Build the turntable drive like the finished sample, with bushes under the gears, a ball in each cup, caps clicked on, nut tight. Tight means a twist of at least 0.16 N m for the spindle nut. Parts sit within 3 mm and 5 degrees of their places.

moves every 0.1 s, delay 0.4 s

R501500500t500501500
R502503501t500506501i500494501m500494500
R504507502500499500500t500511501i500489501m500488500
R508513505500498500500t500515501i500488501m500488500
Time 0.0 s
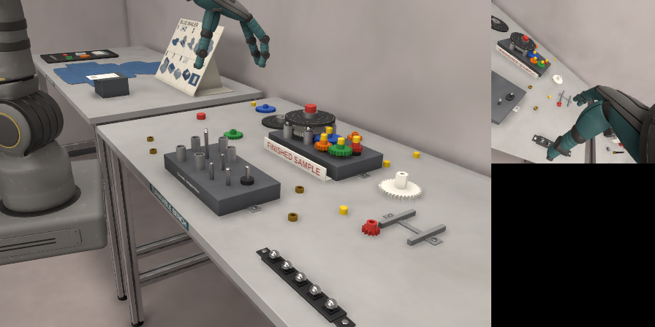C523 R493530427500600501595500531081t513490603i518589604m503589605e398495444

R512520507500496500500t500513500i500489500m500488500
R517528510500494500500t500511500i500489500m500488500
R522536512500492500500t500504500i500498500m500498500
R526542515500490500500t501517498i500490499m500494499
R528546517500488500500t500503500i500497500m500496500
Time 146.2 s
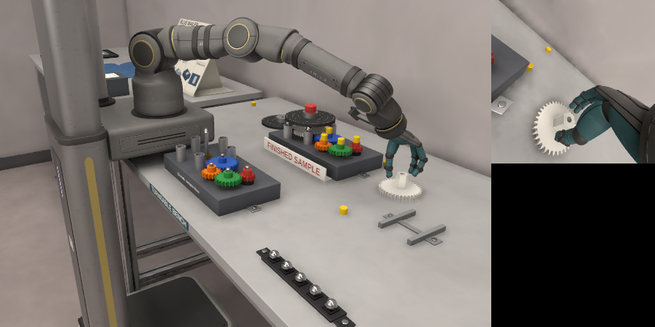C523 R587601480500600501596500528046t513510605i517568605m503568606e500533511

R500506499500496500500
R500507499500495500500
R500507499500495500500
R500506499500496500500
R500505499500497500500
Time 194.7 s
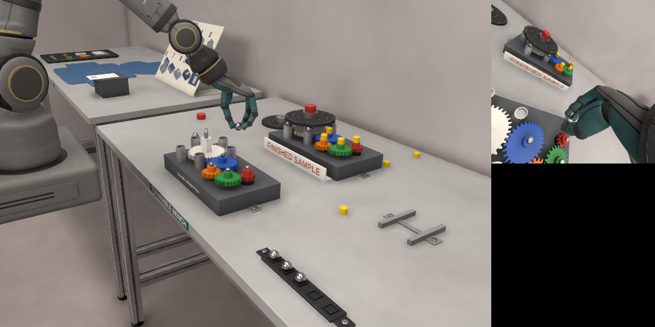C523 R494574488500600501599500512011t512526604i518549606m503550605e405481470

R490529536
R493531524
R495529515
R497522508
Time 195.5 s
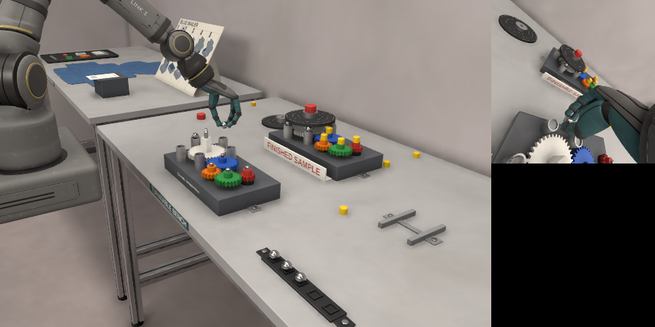C523 R485585515500600500599500514011t512526604i518548605m503550605e402489489

hold
hold
hold
hold
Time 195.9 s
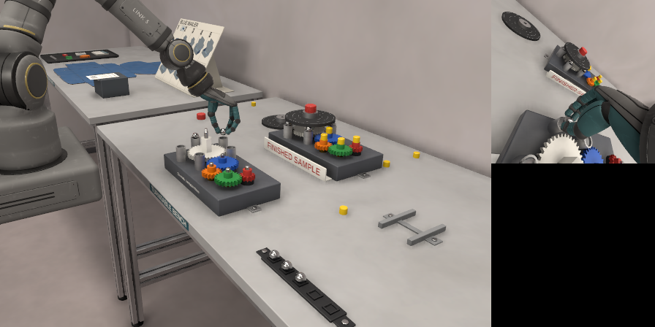C523 R485588516500600501599500514011t512526604i518548605m503550605e403490490

R501500499
hold
hold
R501500499
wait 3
R500500500
R499501500
R499502500
R498502500
R499503500
R499503499
R500503499
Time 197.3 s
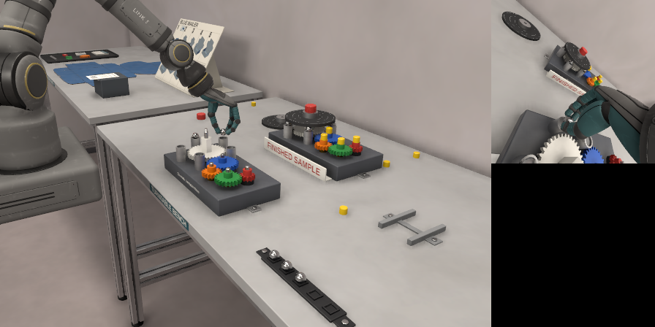C523 R485589516500600501599500514011t512526604i518548605m503550605e403490490

R501503499
hold
R501501500
Ri500493498m501497499
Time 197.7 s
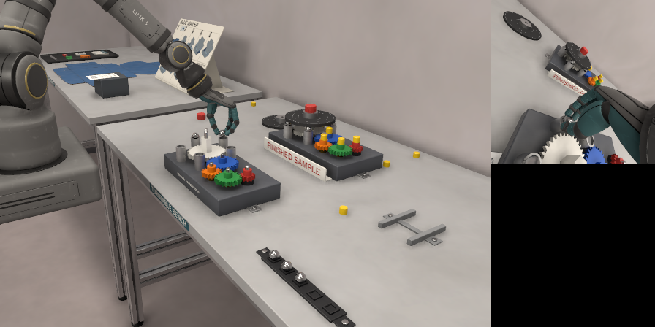C523 R484590516500600501599500514011t512526604i518548605m503550605e403490491

hold
hold
Rt501505499i499497499m500498499
Rt500499500i499500500m499500500
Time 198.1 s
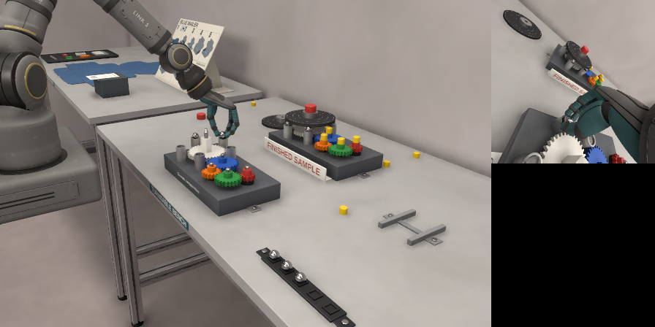C523 R484590516500600501599500514011t512526604i518548605m503550605e403491491

Ri500501500m499501500
Rt500499500i500502500m500502500
Rt500498500i500502500m500503500
Rt500497500i500503500m500503500
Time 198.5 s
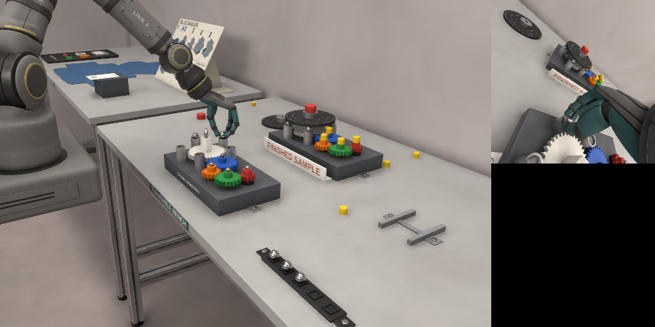C523 R484590516500600501599500514011t512526604i518549606m503550605e403491491

Rt500492500i500511500m500509500
Rt501490500i500513499m500511500
Rt501494500
Rt501497500
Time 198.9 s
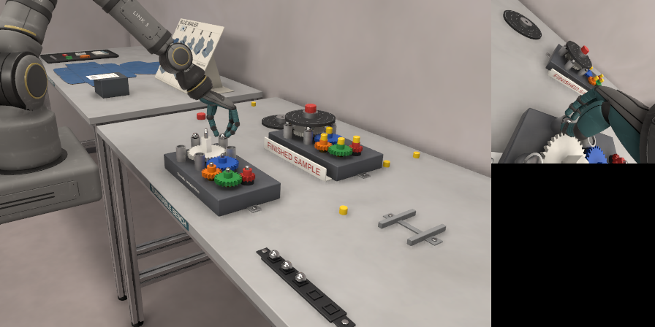C523 R484590516500600501599500514016t512523604i518551606m503553605e403491491

Ri500502500
Rm501500500
R501497500
R501493500
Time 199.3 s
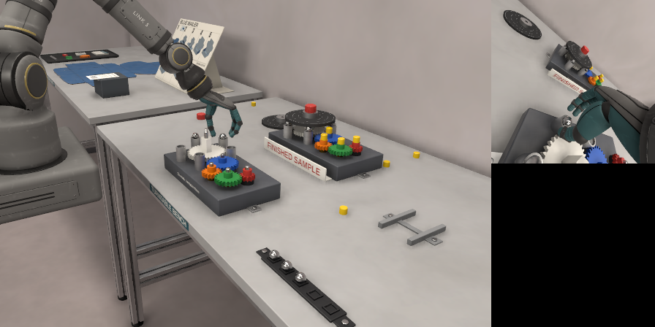C523 R484590516500600501599500514035t512515604i518563605m503563605e403491491

R501486499
R501480496
R503474490
R504470481
R508470470
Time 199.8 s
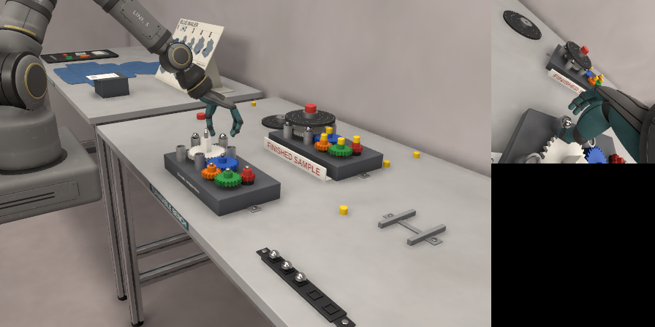C523 R484589516500600501599500514037t513515604i518564605m504564605e403490490

R510476458
R514484447500501500500
R517491440
R519496436500502500500
